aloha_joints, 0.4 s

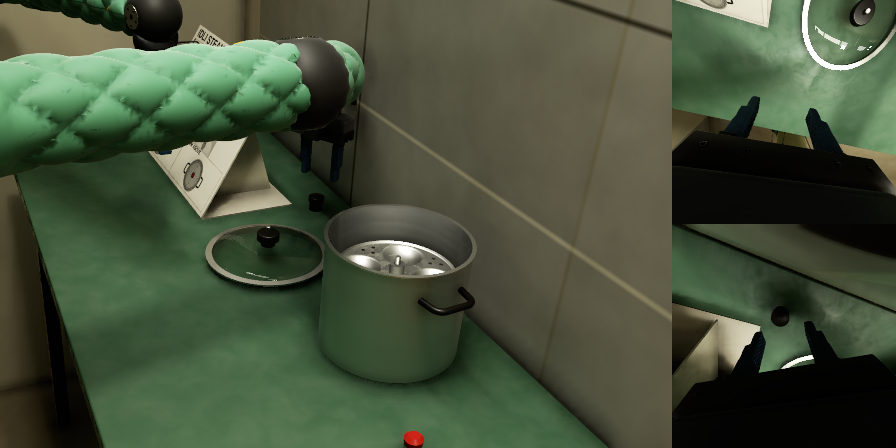R joints 89 -5 -106 57 -82 76 -148, 880 257 867, -1 0 -100, 50 -87 0, 56. L joints 81 61 -82 135 -94 93 -107, 552 237 982, 0 0 -100, 0 -100 0, 66. Torso joints 667. Base. Camera 190 -975 1485, 46 76 -46, 88 -48 7
[1.409, 1.068, -1.437, 2.350, -1.639, 1.617, -1.864, 0.60, 1.555, -0.093, -1.848, 0.992, -1.432, 1.327, -2.591, 0.51, 0.667, 0.000, 0.000, 0.000]

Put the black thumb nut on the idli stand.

[1.409, 1.067, -1.437, 2.350, -1.639, 1.617, -1.863, 0.60, 1.521, -0.116, -1.864, 0.954, -1.452, 1.304, -2.605, 0.51, 0.667, 0.000, 0.000, 0.000]
